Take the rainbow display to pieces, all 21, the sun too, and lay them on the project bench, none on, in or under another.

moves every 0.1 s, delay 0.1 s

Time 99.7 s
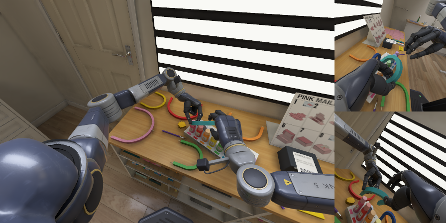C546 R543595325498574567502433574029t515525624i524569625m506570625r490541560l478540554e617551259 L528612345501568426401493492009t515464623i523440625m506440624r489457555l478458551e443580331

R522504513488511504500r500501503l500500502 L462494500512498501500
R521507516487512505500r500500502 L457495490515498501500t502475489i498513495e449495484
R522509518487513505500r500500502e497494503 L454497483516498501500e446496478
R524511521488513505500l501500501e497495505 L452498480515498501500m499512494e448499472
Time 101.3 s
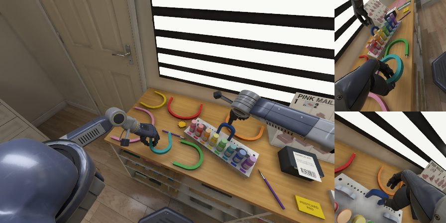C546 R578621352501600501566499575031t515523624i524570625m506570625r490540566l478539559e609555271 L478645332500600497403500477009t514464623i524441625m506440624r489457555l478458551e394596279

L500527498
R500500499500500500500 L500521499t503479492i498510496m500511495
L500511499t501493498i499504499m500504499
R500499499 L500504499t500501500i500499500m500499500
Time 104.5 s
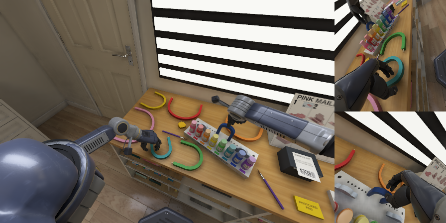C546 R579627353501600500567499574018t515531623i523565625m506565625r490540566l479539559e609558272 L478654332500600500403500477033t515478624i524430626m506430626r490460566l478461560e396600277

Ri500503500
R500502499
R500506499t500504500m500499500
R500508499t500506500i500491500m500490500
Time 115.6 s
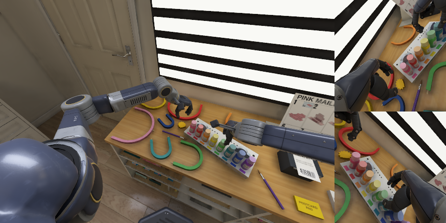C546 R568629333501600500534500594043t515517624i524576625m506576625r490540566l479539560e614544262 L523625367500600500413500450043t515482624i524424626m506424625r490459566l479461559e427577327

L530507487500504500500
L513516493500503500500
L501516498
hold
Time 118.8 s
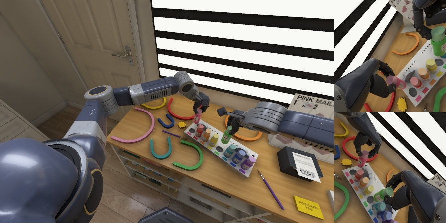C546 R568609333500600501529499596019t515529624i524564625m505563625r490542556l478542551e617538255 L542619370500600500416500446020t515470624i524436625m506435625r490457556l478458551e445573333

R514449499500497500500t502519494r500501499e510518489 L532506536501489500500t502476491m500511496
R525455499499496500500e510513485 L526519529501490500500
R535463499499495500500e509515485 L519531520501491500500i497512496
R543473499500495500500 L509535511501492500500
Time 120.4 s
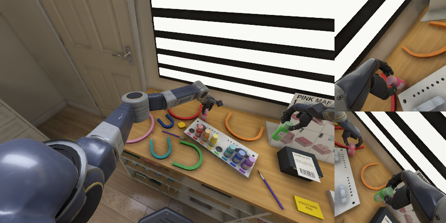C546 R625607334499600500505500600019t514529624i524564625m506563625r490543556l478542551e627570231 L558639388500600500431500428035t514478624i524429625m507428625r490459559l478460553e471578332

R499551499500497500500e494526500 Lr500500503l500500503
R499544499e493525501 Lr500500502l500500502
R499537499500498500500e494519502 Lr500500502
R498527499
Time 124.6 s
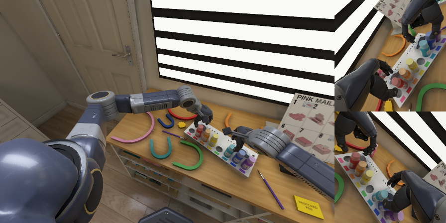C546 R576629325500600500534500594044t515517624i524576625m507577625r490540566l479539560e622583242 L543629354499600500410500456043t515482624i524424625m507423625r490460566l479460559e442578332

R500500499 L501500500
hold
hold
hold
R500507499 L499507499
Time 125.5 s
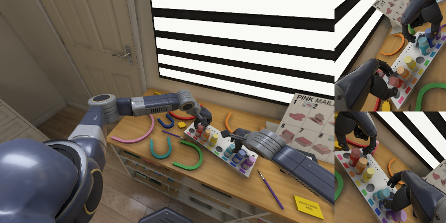C546 R576634325501600499534500594035t515522624i524571625m507572625r490540566l479539560e621585242 L544634355500600500410500456034t515478624i524429626m507428625r490460566l479460559e442581331

R500503499t500499500i500496500m500495500 L499503499t500498500i500504500
Rt502511497i499493498m499495498r500500499l500500499 Lt501489497i499507498m499507497r500500498
Rt503525491i497485495m499489495r500500497l500500497 Lt503475490i498514495m499514494r500500497l500500498
Rt503526491i498488496l501500497 Lt504465484i497518493m499518492
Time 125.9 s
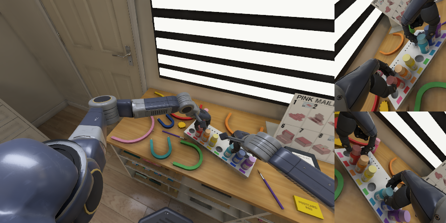C546 R576637326501600500534500594022t515527624i524564626m506563625r490540566l479539560e620587242 L544637355500600500410500456022t515472624i524436626m506435625r490460566l479460559e442582331

Rt503525491i498486495m500490496r500500497 Lt504467485r500500497l501500497
Rt503524492i498486496r500500497l501501498 Lt503473490i498515495m500515494r500500497
Rt503523493i498487496m500491497l500500498 Lt502478492i498513496m500513495l501499498
Rt503521493i498488496m499492497r500500497l500500498 Lt501480493i498512496m500511496r500500497l500500498
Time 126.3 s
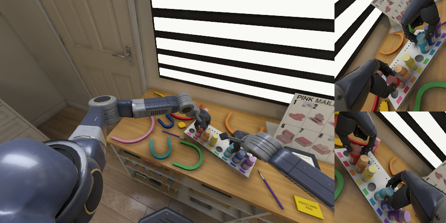C546 R576637326501600499534500594019t514529624i524563625m506563624r490540562l479540556e620587242 L543637355500600500410500456019t516470623i524437625m506436625r490460562l479460556e442582331

Rt502519494i498489496m499493497r500500497l500500498 Lt501482494i498510497l500500498
R499499499t502516496i498490497m500494498l500501498 L499498499t501484495i498509497m499509497r500499497l500500498
R499492499t502514496i498491497m500495498r500501497l500501498 L499491499r500499497l500499498
R499483499l500501498e503490504 L500481500t501485496i498509498l500499498
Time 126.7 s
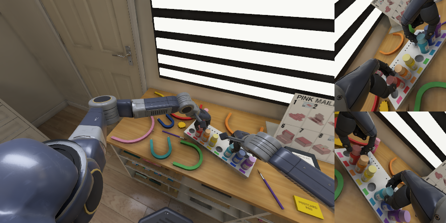C546 R576637325501600499534500594019t514529624i525564625m506563625r490540559l479540553e620587242 L543637355500600500410500456020t515471624i524437625m506436625r490460559l479460553e442582331

R499474499t502514496e504486505 L500472499500499500500r500499498
R499467499500498500500t502515496r499501499l500501499e504483505 L500465498t501483495l500499499
R499459499500496500500t503519494i498489496m500493497e505479504 L500455499500497500500t501480494i498510497m501509497r500499499
R499452498500495500500t503521493i498488496m500492497r499502499e507475502 L499448499500496500500t501479493i498510496m500510496r500498499
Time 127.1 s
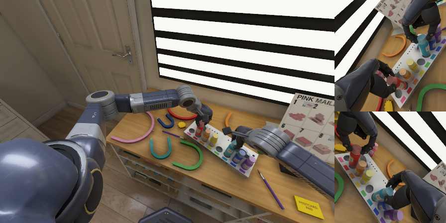C546 R576627325501600500533500594020t514528624i524564625m506563625r490541557l478541551e622581243 L543626355500600500410500456020t515472624i524437626m505436625r490458556l478459551e442576332

R499450492500494501500t503523492i498487496m500491496e507476497 L500445499500496500500t501477492i498511496
R498454483500493501500e508478489 L501445500500496500500t502478492
R496466469500492500500t503523492 L504446504500495500500
R495481457500493500500 L508449509500495500500m500511495
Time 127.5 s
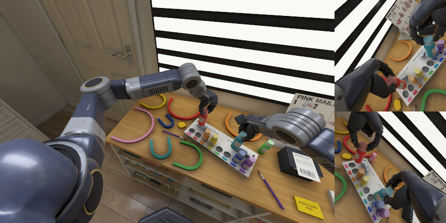C546 R576607322500600500524500597019t514529624i525564625m506563625r490543556l478542551e625571241 L544603355500600500413500450020t515471624i523437625m505436625r490457556l478458551e443564334

R495500453500493500500 L516456518500495500500e525474502
R496517456500493500500t503521493i497487496m499492497e502516455 L524465527500495500500e535476500
R498533468499493500500e498523458 L530481534500495500500e541486498
R499544481499493500500t503520494e494528464 L532498537500495500500e544497497
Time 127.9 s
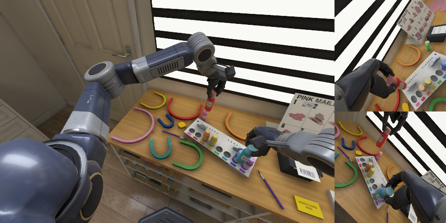C546 R575605304501600500513499599019t514529624i525564625m506563625r490543556l478542551e627573225 L550584363500600500418500443019t515471624i523437625m505436625r490457556l478458551e453553335

R498550491499493501500t503519494i498488496e490529472 L529518536501495500500e541507496
R498549497500493500500m500493497e490526478 L524534530501495500500e533515495
R499542499500495500500e491521485 L515545520501494500500e522521497
R499534499500497500500e492516489 L508551512501494500500e511525498
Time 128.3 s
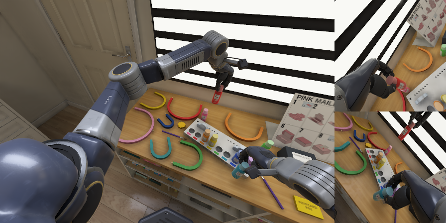C546 R574626299500600500503500600019t514529624i524564625m506563625r490543556l478542551e623585212 L563590378500600499422499438019t515471624i523437625m505436625r490457556l478458551e470554334

R499525499e494511493 L503554505501495499500e504526499
R498518499t502514496i498491497m500495498e496508496 L500555501501496499500e501527499
R499511499t501505499i499497499m500498499 L498555500501496500500e502526498
Rt500499500i500501500m500501500 L499553499501496500500
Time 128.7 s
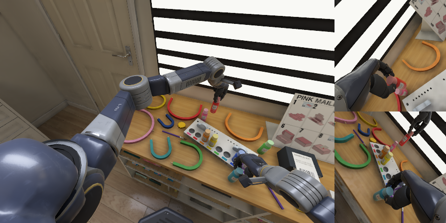C546 R574638298500600500500500600019t514529624i524564625m506563625r490543556l478542551e621591208 L566613381500600499427500432019t515471624i523437625m505436625r490457556l478458551e473565333

Rt500498500i500502500m500502500 L499546498501496500500
R500501500t500497500i500503500m500504500 L499538499500497500500
Rt500497500i500504500m500505500 L499528500t501478493i498512496
Rt500495500i500507500m500507501r500498504l501498503 L498520499t500483495i499509497m500508497
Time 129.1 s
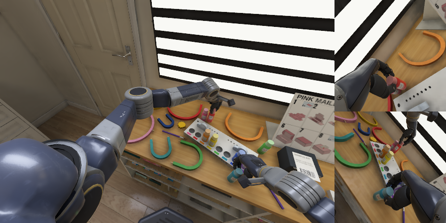C546 R574639299500600500500500600025t514526624i524566625m506565624r490543556l478542551e621591208 L566633381500600500431499428019t515471624i523437625m505436625r490457556l478458551e475574332

Rt501496500i500505500r500499503l500499503 L498511499t500494499i500503499m500503499
Rt501498500r500498506l500498505 Lt500501500i500499500m500499500
Rr500500504l500499503 L499501499t501502500i500497500m500498500
Rr500500504 Lt501502500i499496500m500497500
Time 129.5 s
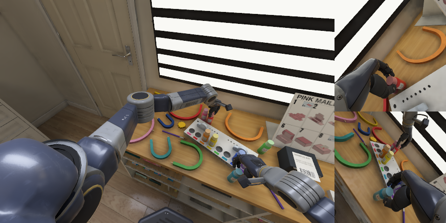C546 R574639299500600500500500600035t515521624i524572625m506572625r490541560l478540555e621591208 L566639382500600500431500428022t514473624i524437625m505435625r490457556l478458551e476578331

Rr500500502l501500502 Lt500503500i500496500m500496500
Rr500500502 Lt500505500i500494500m500494500r500502504l501502502
Rr500500502 Li500495500m501495500r500501503l500501503
Rl500500502 Lt500502500r500502507l501502506
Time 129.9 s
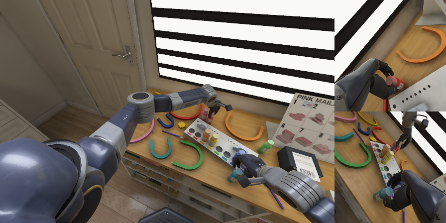C546 R574639299500600500500500600036t515521624i524572625m506572625r490541564l479539558e621591208 L566639381500600500431499428031t515476624i524431625m505431625r490457557l478459552e476578331

R498499499r500499501 L498498499r500501504
Rr500499501 Lr500500504l500500503
Lr500500502l500500502
L498499499r500500502l500500502
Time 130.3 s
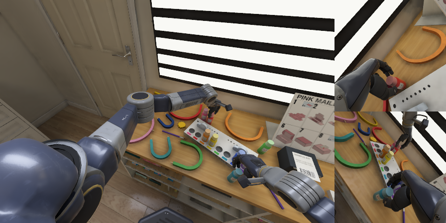C546 R574639298500600500500500600036t515521624i524572625m506572625r490540566l478539560e621591208 L565639381500600500431500428036t515479624i523428625m506428625r490459563l478460557e475578331

hold
Lr500501501
R499495499t500497500i499503500m501504500 L499495499t500503500i500497500m500497500r500501501
R499486499 L499488499e501492502
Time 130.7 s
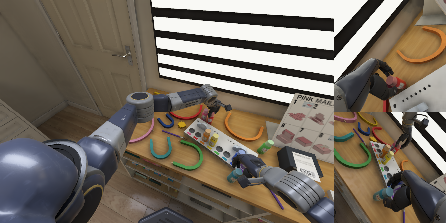C546 R574639298500600500500500600036t515521624i524572625m506572625r490540566l478539560e621591208 L565639381500600500431500428036t515479624i523428625m506427625r490459565l479461559e475578331

R499477501500501500500t500496500i500503500 L499480499t500504500i500496500m500497500
R500471504501504500500 L499473499500502499500
R506473513501508500500m500501500 L496471493500504499500
R513480526500513500500e506493533 L490472480500507500500
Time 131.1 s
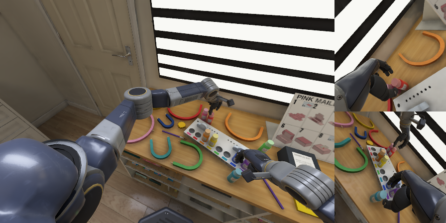C546 R574629300500600501504499600043t515517624i524576625m507576625r490540566l478539560e622588211 L565630381500600500429500429044t515483624i523424625m506424625r490460566l479461559e474574332

R518488535500515500500e503494540 L485477468500509500500e472491506
R520494539500516499500e500498539 L482485461500510500500e468494505
R516503531500514499500e497502530 L480492456500511500500e469499504
R508512517501510500500e496507517 L480496454499511500500e471502500
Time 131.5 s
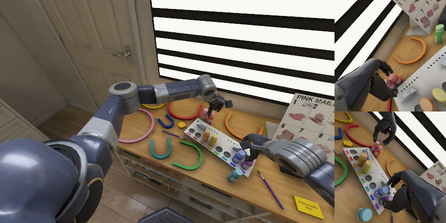C546 R583625315500600500526500596044t515517624i524576625m507576625r490540566l478539560e623586225 L559622367501600501421501439044t515483624i523423625m506424625r490460566l479461559e462570334

R503513506501506500500 L480503456499510500500e473506499
L483510460499510500500e479509498
R500501499500501499500 L488516471499509500500e486512497
L494519486500506501500e493512497
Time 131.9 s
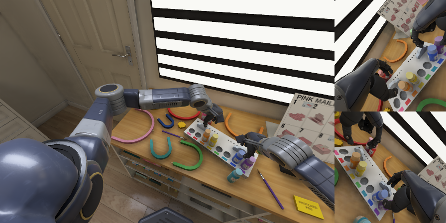C546 R584629318500600500534500594044t515517624i524576625m507576625r490540566l478539560e622588230 L552624349501600500412501452044t515483624i523423625m506424625r490460566l479461559e450572334

L498515496500503500500e498508498
hold
L499501500
hold
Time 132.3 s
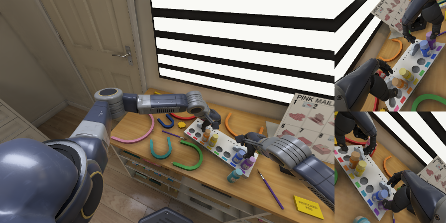C546 R584629318500600500534500594044t515517624i524576625m507576625r490540566l478539560e622588230 L551629348501600500410501456044t515483624i523423625m506424625r490460566l479461559e448576333

hold
hold
hold
L500500499
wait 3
R499507499 L499507499
R499515499t500504500i500495500m500495500 L499515499500500501500t500496500i500504500m500504500
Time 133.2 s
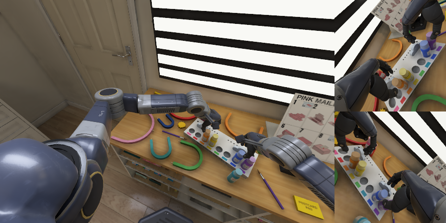C546 R584630318500600500534500594044t515517624i524576625m507576625r490540566l478539560e622588230 L552630348501600500410501456044t515483624i523423625m506424625r490460566l479461559e449576333

R500518500t500512500i500488500m500488500 L499518499t500488500i500512500m500512500
R500516500i500488500m500488500 L499517499i500512500m500512500
R499510499t500510501i500494500m500494500 L499510499500501500500t500490500i500507500m500505500
Rt500499501i500496500m500496500 Lt500498500i500505500m500504500
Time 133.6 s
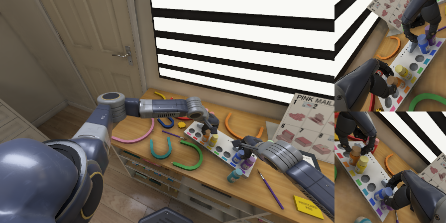C546 R584637318500600500534500594023t515527624i524565626m507565626r490540566l478539560e621592228 L551637347500600500410500456023t515473624i523434625m506435625r490460566l479461559e449580332

Rt501512496i499492497m499494497r500500499l501500499 L499500499t501489497i499507498m500507497r500500499l500500499
Rt503526490i497486495m499487494r500500497l501500497 Lt503475491i498514495m499514494r500500497l500500497
Rt504529488i497486495m499488494 Lt505465485i498517493m499516492l501500497
Rt504528489i498484495m499487495r500500497l501500497 Lt504468486i498516494r500500497
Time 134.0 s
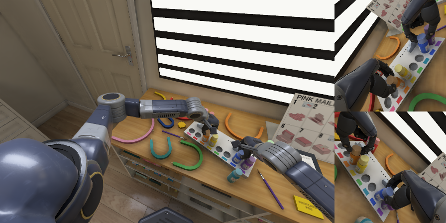C546 R584637318500600500534500594019t515529624i524564625m506562624r490540564l479540558e620593228 L551637347500600500410500456020t515471624i524436625m506437625r490460564l478461557e449580332

Rt503527490i498484495r500500497l501500498 Lt504468486i497517494m500517493r500500497l501499498
Rt502519494i498487496m500491497l500500498 Lt504470487m500516493l500500498
Rt502516495i498489497m501493497r500500497l500500498 Lt503472489i497516495m500515494r500500497l500500498
Rt502515496i498490497m501494498l500500498 Lt503475490i498515495m499514494l500500498
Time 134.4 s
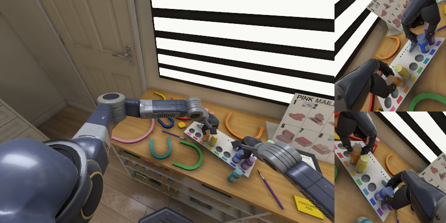C546 R584637318500600500534500594019t515529624i524564625m505562625r490540561l479540555e621593228 L551637348500600500410500456019t515470624i523436625m507436625r491460560l479460555e449580332

R499498499t501513497i498491498m500495499r500501497l500501498 L499498499t503478492i498513496m499513495r500499497l500499498
R499491499t501512497i498492498m500496499l500501498 L499492499t502480493m499512495l500499498
R499481500t501512497i498493498r500501498l500501498 L499483500t502481494i498512497m500511496e501489503
R499471500500499500500t501510497m500497498r500501498 L499474500500499500500t502481494m500510496r499499499l500499499e501484504
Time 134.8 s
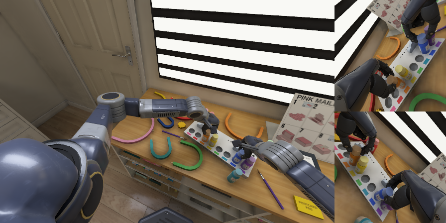C546 R584635318500600500534500594020t515528624i524564626m506562625r490541558l478541552e621592228 L551635347500600500410500456020t515471624i523436625m506437625r491459557l479459552e449580332

R499465499500498500500l500501499 L501469501500497500500t502481494i499511496l500499499e503483504
R499456499500497500500t501512497r500502499e508476508 L508467509500494500500t502482495i499510497r499499499e512483505
R499448499500496500500t501517495i499491497m500494498e509471509 L516469518500492500500t502483495m499509497r500498499e522483505
R502445499500495500500t502522493i498488496m500492497e508470507 L524480529500490500500t502482495i498509497e531488503
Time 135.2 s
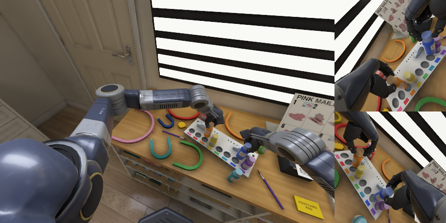C546 R584618318500600500531500595020t515527624i524564626m506562625r490542556l478542551e624585231 L554622351500600500413500451020t515472624i524437625m506437625r490458556l478458551e451572334

R506447497500495501500t502522493e507472503 L530491535500490500500e538493498
R517452492500495501500t503522493i498487496m500491497e506477491 L532499538500490500500m500508497e543496496
R528459487500494500500 L531506536500489500500e546500493
R539473482500494500500 L525518529501489500500e539508490
